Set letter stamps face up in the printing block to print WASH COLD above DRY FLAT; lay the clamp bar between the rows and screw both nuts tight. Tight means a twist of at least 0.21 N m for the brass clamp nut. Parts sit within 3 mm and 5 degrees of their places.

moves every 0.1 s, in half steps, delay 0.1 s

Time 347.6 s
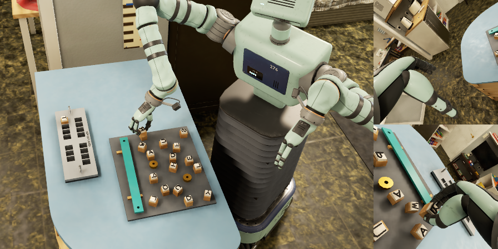C546 R481806530501600500417500444021t513522604i518556605m503556605e481718602 L590744459499600501561500579081t513510603i518411604m503410605e671732478

R417496478499512503500
R419496477499512503500e501512477
R419496477499512503500
R417496478501512502500
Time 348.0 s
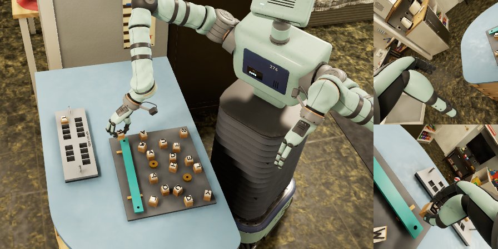C546 R462806525501600500412500452021t513522604i518556605m503556605e481721600 L590744460500600500561500579081t513510603i518411604m503410605e671733478

R418498480500512500500
R419498477498512501500
R417498478499512503500
R418498480499512503500
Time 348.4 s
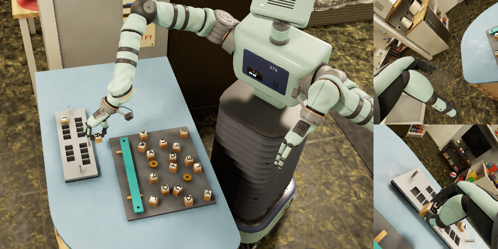C546 R444806519501600500408501460021t513522604i518556605m503556605e480726594 L590744460500600500561500579081t513510603i518411604m503410605e671733478

R422496481499510503500
R431506482499510503500
R445516484499508503500
R470526491
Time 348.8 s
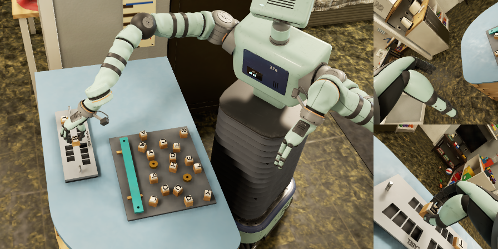C546 R428806515501600499406501467021t513523604i518556605m503556605e481736586 L590744459500600500561500579081t513510603i518411604m503410605e671733478

R494530500501502502500
R503526503
R505518503
R503514501
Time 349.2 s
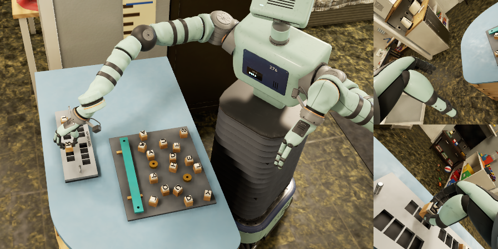C546 R422813514501600500404500470021t513523604i518556605m503556605e482743581 L590744460500600501561500579081t513510603i518411604m503410605e671733478

R503510501
R503504501498500501500
hold
hold
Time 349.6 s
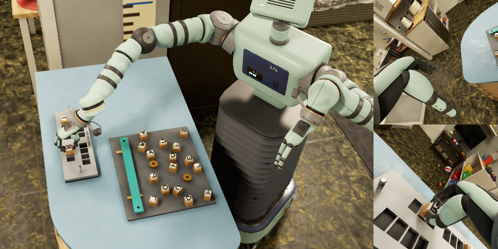C546 R422816513500600499404500470021t513523604i518556605m503556605e482745581 L590744459500600501561500579081t513510603i518411604m503410605e671733478

hold
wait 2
R503494503
hold
hold
